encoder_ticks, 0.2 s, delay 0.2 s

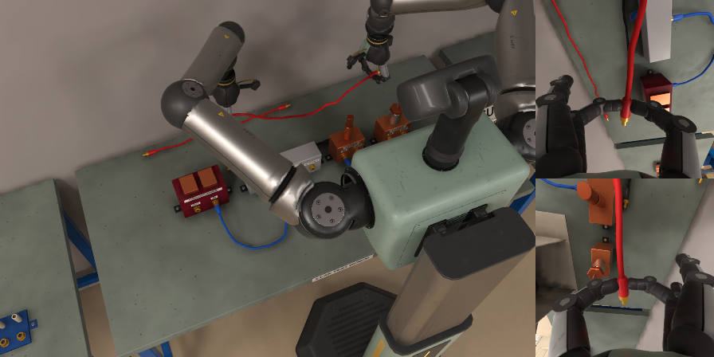R joints 117 26 -120 94 -73 22 142, 568 -169 249, 1 -4 -100, 97 23 0, 8, tips 0 -16 128, 23 78 145, 0 10 130, -23 78 145. L joints 117 36 -124 88 -75 20 122, 592 287 247, 1 3 -100, -96 27 0, 8, tips 0 15 128, 23 -79 145, 0 -10 130, -23 -89 140. Torso joints 840. Base. Camera -351 479 1372, 52 -16 -84, -36 -93 -4
3380,2340,683,3118,1222,2293,3665,8,0,-16,128,23,78,145,0,10,130,-23,78,145,3383,2462,639,3050,1194,2281,3438,8,0,15,128,23,-79,145,0,-10,130,-23,-89,140,840,0,0,2048

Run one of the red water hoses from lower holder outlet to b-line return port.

3436,2393,671,3213,1227,2300,3566,0,0,-3,121,23,79,144,0,-9,118,-23,79,145,3444,2476,633,3175,1203,2289,3436,0,0,3,121,23,-79,145,0,10,116,-23,-89,140,840,0,0,2048
